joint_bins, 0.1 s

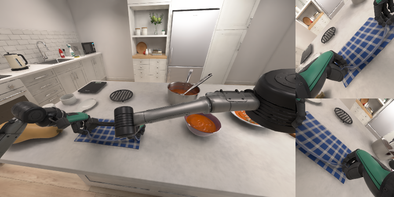R joints 108 7 -102 107 -119 81 -80, 416 116 25, -3 0 -100, 100 9 -3, 0, tips 16 49 119, 21 60 124, 4 59 123, -12 58 122, -28 61 109. L joints -1 49 22 129 59 -87 3, 419 341 25, -3 1 -100, -97 26 3, 0, tips 16 -46 120, 22 -59 124, 4 -58 122, -12 -58 122, -28 -60 109. Torso joints 240. Camera 150 11 403, 84 11 -53, 12 -99 -2

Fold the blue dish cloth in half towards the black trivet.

128 128 128 128 128 128 128 0 128 129 127 128 127 127 128 128 128 128 127 128 128 128 128 128 128 128 128 128 128 128 0 128 127 128 128 128 128 128 129 128 128 128 128 128 129 128 128
